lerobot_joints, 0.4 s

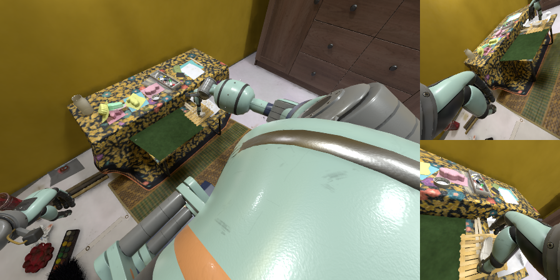R joints 22 46 -26 82 24 -58 55, 584 -453 79, 6 9 -99, 84 -55 0, 79, tips 15 1 125, 21 97 127, 4 92 125, -13 93 122. L joints 25 49 -42 123 38 -67 24, 462 181 163, 0 0 -100, -87 50 1, 5, tips 15 -37 124, 21 -57 125, 4 -58 126, -12 -58 122. Torso joints 15. Camera 94 -47 677, 39 -41 -82, -71 -71 1
{"right_j1.pos": 22.0, "right_j2.pos": 46.0, "right_j3.pos": -26.3, "right_j4.pos": 81.7, "right_j5.pos": 24.4, "right_j6.pos": -57.6, "right_j7.pos": 55.2, "right_grip.pos": 82, "right_thumb_x.pos": 15.2, "right_thumb_y.pos": 0.7, "right_thumb_z.pos": 124.6, "right_index_x.pos": 21.0, "right_index_y.pos": 96.8, "right_index_z.pos": 126.9, "right_middle_x.pos": 3.6, "right_middle_y.pos": 92.1, "right_middle_z.pos": 125.1, "right_ring_x.pos": -12.5, "right_ring_y.pos": 93.2, "right_ring_z.pos": 121.6, "left_j1.pos": 24.7, "left_j2.pos": 48.9, "left_j3.pos": -42.4, "left_j4.pos": 122.5, "left_j5.pos": 38.0, "left_j6.pos": -66.9, "left_j7.pos": 24.2, "left_grip.pos": 6, "left_thumb_x.pos": 15.2, "left_thumb_y.pos": -37.0, "left_thumb_z.pos": 123.8, "left_index_x.pos": 21.0, "left_index_y.pos": -57.2, "left_index_z.pos": 125.1, "left_middle_x.pos": 4.1, "left_middle_y.pos": -57.7, "left_middle_z.pos": 125.6, "left_ring_x.pos": -12.5, "left_ring_y.pos": -57.7, "left_ring_z.pos": 121.7, "t1.pos": 15.0}

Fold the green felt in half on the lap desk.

{"right_j1.pos": 24.0, "right_j2.pos": 40.8, "right_j3.pos": -31.4, "right_j4.pos": 88.3, "right_j5.pos": 18.7, "right_j6.pos": -63.0, "right_j7.pos": 53.2, "right_grip.pos": 52, "right_thumb_x.pos": 15.2, "right_thumb_y.pos": 16.9, "right_thumb_z.pos": 124.6, "right_index_x.pos": 21.0, "right_index_y.pos": 83.9, "right_index_z.pos": 125.5, "right_middle_x.pos": 3.6, "right_middle_y.pos": 75.3, "right_middle_z.pos": 125.2, "right_ring_x.pos": -12.5, "right_ring_y.pos": 76.1, "right_ring_z.pos": 121.6, "left_j1.pos": 24.7, "left_j2.pos": 48.9, "left_j3.pos": -42.4, "left_j4.pos": 122.5, "left_j5.pos": 38.0, "left_j6.pos": -66.9, "left_j7.pos": 24.2, "left_grip.pos": 6, "left_thumb_x.pos": 15.2, "left_thumb_y.pos": -36.7, "left_thumb_z.pos": 123.9, "left_index_x.pos": 21.0, "left_index_y.pos": -57.3, "left_index_z.pos": 125.1, "left_middle_x.pos": 4.1, "left_middle_y.pos": -57.3, "left_middle_z.pos": 126.0, "left_ring_x.pos": -12.5, "left_ring_y.pos": -57.4, "left_ring_z.pos": 121.8, "t1.pos": 14.9}
